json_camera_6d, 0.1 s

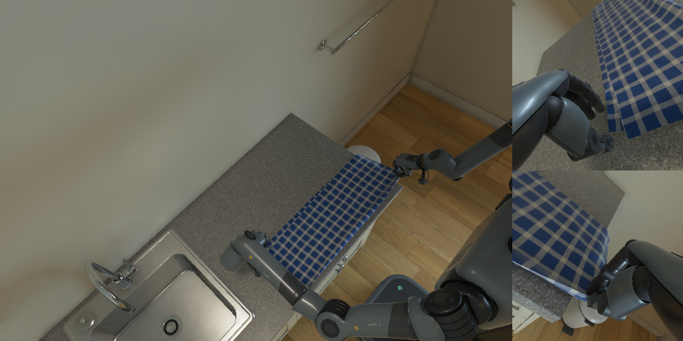R 593 14 1470, 11 51 85, -71 -57 42, 0, tips 16 38 123, 24 49 124, 6 51 124, -13 47 121. L 11 298 1331, 8 49 87, -51 77 -39, 34, tips 17 -22 123, 26 -72 124, 6 -72 125, -15 -73 121. Camera 2276, -11 -50 -86
{"right": {"position": [0.593, 0.014, 1.470], "rotation": [-0.700, 0.649, -0.299, -0.707, -0.566, 0.425], "gripper": 0.000, "thumb": [0.016, 0.038, 0.123], "index": [0.024, 0.049, 0.124], "middle": [0.006, 0.051, 0.124], "ring": [-0.013, 0.047, 0.121]}, "left": {"position": [0.011, 0.298, 1.331], "rotation": [0.856, 0.409, -0.316, -0.510, 0.767, -0.390], "gripper": 0.034, "thumb": [0.017, -0.022, 0.123], "index": [0.026, -0.072, 0.124], "middle": [0.006, -0.072, 0.125], "ring": [-0.015, -0.073, 0.121]}}

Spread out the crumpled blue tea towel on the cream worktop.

{"right": {"position": [0.600, 0.010, 1.472], "rotation": [-0.700, 0.649, -0.300, -0.707, -0.566, 0.425], "gripper": 0.000, "thumb": [0.022, 0.070, 0.107], "index": [0.022, 0.029, 0.115], "middle": [0.006, 0.042, 0.119], "ring": [-0.012, 0.047, 0.121]}, "left": {"position": [0.018, 0.292, 1.333], "rotation": [0.803, 0.476, -0.359, -0.590, 0.725, -0.355], "gripper": 0.034, "thumb": [0.017, -0.021, 0.123], "index": [0.026, -0.072, 0.124], "middle": [0.006, -0.072, 0.124], "ring": [-0.015, -0.073, 0.121]}}
